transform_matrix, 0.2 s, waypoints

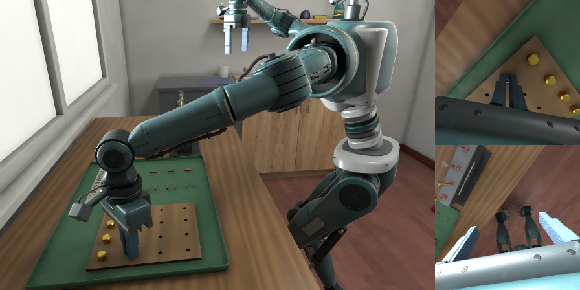R 417 -2 331, 0 0 -100, 0 -100 0, 110. L 223 731 25, 0 0 -100, 97 -26 0, 6. Base. Camera -187 1048 442, 51 -77 -38, -84 -55 0
right matrix: 1.000 0.000 0.000 0.417 0.000 -1.000 0.000 -0.002 0.000 0.000 -1.000 0.331; gripper: 0.110
left matrix: 0.258 0.966 -0.002 0.223 0.966 -0.258 -0.001 0.731 -0.001 -0.002 -1.000 0.025; gripper: 0.006
base: 0.000 0.000 0.000

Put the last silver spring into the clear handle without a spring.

left matrix: 0.258 0.966 0.000 0.224 0.966 -0.258 0.000 0.730 0.000 0.000 -1.000 0.040; gripper: 0.000
